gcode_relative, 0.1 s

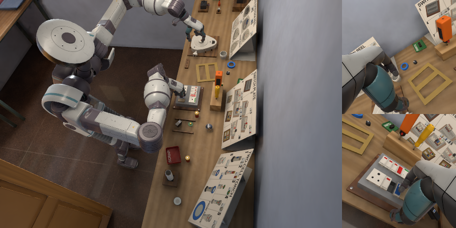R 548 156 84, -11 1 -99, 99 -1 -11, 32, tips 22 21 153, 22 92 154, 8 54 93. L 639 500 256, 0 0 -100, -100 -1 0, 41, tips 21 -16 153, 21 -101 154, 9 -54 92. Base. Camera 845 -698 1335, -21 48 -85, 97 20 -13

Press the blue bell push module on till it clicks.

T1 G91 G1 X0.0 Y0.0 Z0.0 A0.0 B0.0 C0.0 S33.7
T1 M100 (index) 0.0 1.0 0.0
T2 G91 G1 X0.0 Y0.0 Z0.0 A0.0 B0.0 C0.0 S41.4
